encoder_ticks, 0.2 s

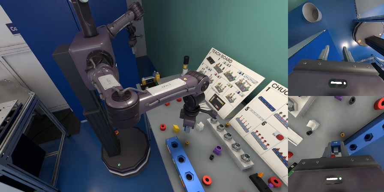R joints 110 78 -116 100 -83 3 -35, 425 -435 111, 0 0 -100, -56 -83 0, 27. L joints 115 3 106 108 65 18 -48, 322 532 143, -1 0 -100, -43 -90 0, 46. Torso joints 791. Base. Camera 180 -795 707, 10 74 -66, 97 -22 -11
3302,2935,723,3189,1107,2080,1655,27,3351,2087,3259,3277,2789,2256,1507,46,791,0,0,2048

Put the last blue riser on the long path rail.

3328,2889,701,3260,1117,2092,1716,1,3351,2088,3260,3277,2789,2255,1507,46,792,0,0,2048
